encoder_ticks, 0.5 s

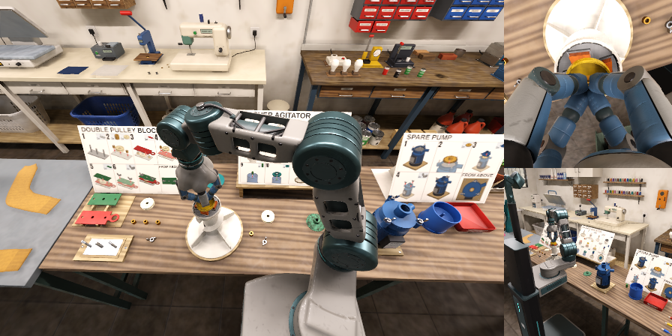R joints 18 -89 18 86 0 76 -134, 346 331 248, 0 0 -100, -91 -42 0, 2, tips 0 -11 157, 12 0 157, 0 9 156, -10 0 155. Torso joints 595. Base. Head 3 49. Camera 18 167 764, 66 3 -75, 5 -100 0
2250,1031,2255,3025,2053,2912,524,2,0,-11,157,12,0,157,0,9,156,-10,0,155,595,0,0,2048,2082,2601

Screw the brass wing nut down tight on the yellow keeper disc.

2252,1034,2260,3027,2046,2905,526,0,0,-12,157,13,0,157,0,10,156,-10,0,155,595,0,0,2048,2084,2601
